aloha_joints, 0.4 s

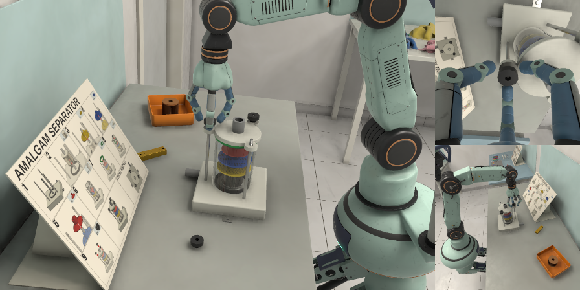R joints -6 4 87 -1 77 -142, 442 42 211, 0 0 -100, -85 53 0, 39, tips 0 -28 147, 24 14 146, -24 14 146. Torso joints 155. Base. Camera 487 968 685, -6 -86 -51, -100 3 7
[-0.103, 0.072, 1.525, -0.022, 1.347, -2.474, 0.28, 0.000, -0.028, 0.147, 0.024, 0.014, 0.146, -0.024, 0.014, 0.146, 0.155, 0.000, 0.000, 0.000]

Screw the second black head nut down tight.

[-0.103, 0.073, 1.523, -0.021, 1.349, -2.928, 0.21, 0.000, -0.022, 0.147, 0.020, 0.012, 0.146, -0.020, 0.012, 0.146, 0.155, 0.000, 0.000, 0.000]
